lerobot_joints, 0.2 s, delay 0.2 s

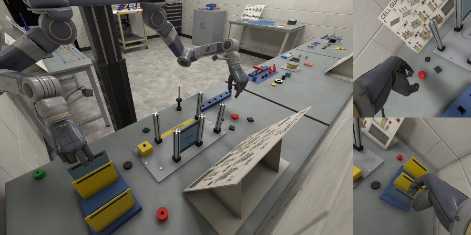R joints 91 62 -99 115 44 -61 29, 433 -319 138, 0 0 -100, 100 0 0, 17, tips 16 31 124, 24 63 125, 7 63 125, -10 40 66, -21 39 60. L joints 75 42 -57 89 55 -77 -29, 492 397 134, 1 0 -100, -95 31 -1, 20, tips 15 -23 124, 15 -72 126, 7 -43 74, -10 -40 66, -22 -39 60. Torso joints 631. Base. Camera 875 -306 568, -60 50 -63, 64 77 0
{"right_j1.pos": 91.0, "right_j2.pos": 62.3, "right_j3.pos": -99.0, "right_j4.pos": 115.0, "right_j5.pos": 44.3, "right_j6.pos": -61.0, "right_j7.pos": 28.9, "right_grip.pos": 17, "right_thumb_x.pos": 15.5, "right_thumb_y.pos": 31.2, "right_thumb_z.pos": 123.7, "right_index_x.pos": 23.8, "right_index_y.pos": 62.8, "right_index_z.pos": 125.0, "right_middle_x.pos": 6.5, "right_middle_y.pos": 62.8, "right_middle_z.pos": 125.0, "right_ring_x.pos": -9.8, "right_ring_y.pos": 40.1, "right_ring_z.pos": 65.9, "right_little_x.pos": -21.2, "right_little_y.pos": 39.0, "right_little_z.pos": 59.5, "left_j1.pos": 75.2, "left_j2.pos": 42.0, "left_j3.pos": -56.7, "left_j4.pos": 88.6, "left_j5.pos": 54.9, "left_j6.pos": -77.4, "left_j7.pos": -29.0, "left_grip.pos": 21, "left_thumb_x.pos": 15.2, "left_thumb_y.pos": -22.6, "left_thumb_z.pos": 123.8, "left_index_x.pos": 14.8, "left_index_y.pos": -71.5, "left_index_z.pos": 125.7, "left_middle_x.pos": 6.6, "left_middle_y.pos": -43.1, "left_middle_z.pos": 73.7, "left_ring_x.pos": -10.0, "left_ring_y.pos": -40.0, "left_ring_z.pos": 66.1, "left_little_x.pos": -21.7, "left_little_y.pos": -38.8, "left_little_z.pos": 59.6, "t1.pos": 630.7, "forward.pos": 0.0, "left.pos": 0.0, "turn_left.pos": 0.0}

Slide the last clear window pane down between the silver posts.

{"right_j1.pos": 92.7, "right_j2.pos": 58.4, "right_j3.pos": -103.7, "right_j4.pos": 112.2, "right_j5.pos": 39.4, "right_j6.pos": -57.0, "right_j7.pos": 27.8, "right_grip.pos": 18, "right_thumb_x.pos": 14.9, "right_thumb_y.pos": 30.6, "right_thumb_z.pos": 123.9, "right_index_x.pos": 23.6, "right_index_y.pos": 63.5, "right_index_z.pos": 125.3, "right_middle_x.pos": 6.4, "right_middle_y.pos": 63.4, "right_middle_z.pos": 125.1, "right_ring_x.pos": -9.8, "right_ring_y.pos": 40.0, "right_ring_z.pos": 66.5, "right_little_x.pos": -21.3, "right_little_y.pos": 39.1, "right_little_z.pos": 59.9, "left_j1.pos": 75.2, "left_j2.pos": 42.0, "left_j3.pos": -56.8, "left_j4.pos": 88.6, "left_j5.pos": 54.9, "left_j6.pos": -77.4, "left_j7.pos": -29.0, "left_grip.pos": 21, "left_thumb_x.pos": 15.3, "left_thumb_y.pos": -21.9, "left_thumb_z.pos": 123.8, "left_index_x.pos": 14.6, "left_index_y.pos": -71.3, "left_index_z.pos": 125.7, "left_middle_x.pos": 6.6, "left_middle_y.pos": -43.2, "left_middle_z.pos": 73.9, "left_ring_x.pos": -10.0, "left_ring_y.pos": -39.9, "left_ring_z.pos": 65.7, "left_little_x.pos": -21.5, "left_little_y.pos": -38.8, "left_little_z.pos": 59.6, "t1.pos": 630.8, "forward.pos": -0.3, "left.pos": 0.1, "turn_left.pos": 0.0}
